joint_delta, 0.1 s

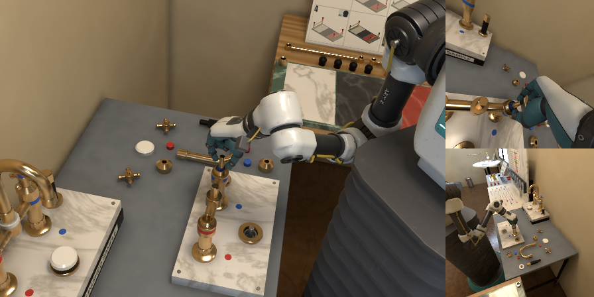R joints -15 9 133 -27 -100 57, 287 -348 173, 1 -2 -100, 45 -89 2, 11, tips 14 29 124, 15 66 124, 7 45 65, -10 42 58, -22 41 52. Torso joints 449. Base. Camera 701 304 938, -39 -62 -69, -88 46 8

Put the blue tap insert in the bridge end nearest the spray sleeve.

R500500500500500500515t501490501i500509501m499499507r500497505l501497504 B500500500
